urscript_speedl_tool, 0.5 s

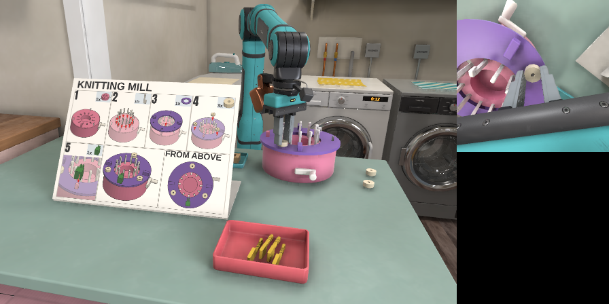R 145 284 856, 0 100 0, -80 0 -60, 24. Camera 399, 0 35 94, 100 -1 0

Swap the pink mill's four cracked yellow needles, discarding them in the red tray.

speedl(in_tool([0.000, 0.000, 0.000, 0.01, 0.01, 0.03]), a=5)
rq_move(164)
